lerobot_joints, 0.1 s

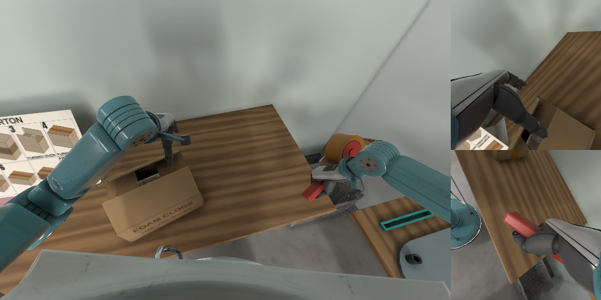R joints 31 57 -52 103 61 -66 -7, 368 -298 913, -29 -24 -93, 65 66 -37, 0, tips 54 67 96, 20 39 72, 6 39 67. L joints 31 32 -38 133 17 -108 56, 412 177 1081, 1 -1 -100, -99 -14 0, 96, tips 15 12 123, 21 -104 125, 4 -106 126. Torso joints 448. Base. Head 4 54. Camera 103 5 1496, 59 4 -81, 7 -100 0
{"right_j1.pos": 30.5, "right_j2.pos": 56.6, "right_j3.pos": -51.7, "right_j4.pos": 103.1, "right_j5.pos": 60.7, "right_j6.pos": -65.6, "right_j7.pos": -7.3, "right_grip.pos": 0, "right_thumb_x.pos": 53.7, "right_thumb_y.pos": 67.1, "right_thumb_z.pos": 95.9, "right_index_x.pos": 19.7, "right_index_y.pos": 39.1, "right_index_z.pos": 72.1, "right_middle_x.pos": 6.1, "right_middle_y.pos": 39.4, "right_middle_z.pos": 67.0, "left_j1.pos": 31.5, "left_j2.pos": 31.6, "left_j3.pos": -37.8, "left_j4.pos": 132.6, "left_j5.pos": 16.5, "left_j6.pos": -108.4, "left_j7.pos": 55.6, "left_grip.pos": 100, "left_thumb_x.pos": 15.3, "left_thumb_y.pos": 11.9, "left_thumb_z.pos": 123.1, "left_index_x.pos": 21.2, "left_index_y.pos": -103.9, "left_index_z.pos": 124.9, "left_middle_x.pos": 3.8, "left_middle_y.pos": -106.4, "left_middle_z.pos": 125.7, "t1.pos": 448.4, "forward.pos": 0.0, "left.pos": 0.0, "turn_left.pos": 0.0, "pan.pos": 4.0, "tilt.pos": 54.0}

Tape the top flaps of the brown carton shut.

{"right_j1.pos": 26.7, "right_j2.pos": 58.6, "right_j3.pos": -46.6, "right_j4.pos": 105.2, "right_j5.pos": 60.0, "right_j6.pos": -56.5, "right_j7.pos": 2.4, "right_grip.pos": 0, "right_thumb_x.pos": 47.9, "right_thumb_y.pos": 81.6, "right_thumb_z.pos": 86.1, "right_index_x.pos": 19.1, "right_index_y.pos": 37.4, "right_index_z.pos": 68.7, "right_middle_x.pos": 7.3, "right_middle_y.pos": 41.1, "right_middle_z.pos": 57.6, "left_j1.pos": 31.4, "left_j2.pos": 31.6, "left_j3.pos": -37.8, "left_j4.pos": 132.6, "left_j5.pos": 16.5, "left_j6.pos": -108.4, "left_j7.pos": 55.7, "left_grip.pos": 100, "left_thumb_x.pos": 15.2, "left_thumb_y.pos": 11.9, "left_thumb_z.pos": 123.4, "left_index_x.pos": 21.3, "left_index_y.pos": -105.9, "left_index_z.pos": 124.7, "left_middle_x.pos": 3.8, "left_middle_y.pos": -106.6, "left_middle_z.pos": 125.7, "t1.pos": 448.5, "forward.pos": 0.0, "left.pos": 0.0, "turn_left.pos": 0.0, "pan.pos": 3.9, "tilt.pos": 54.0}
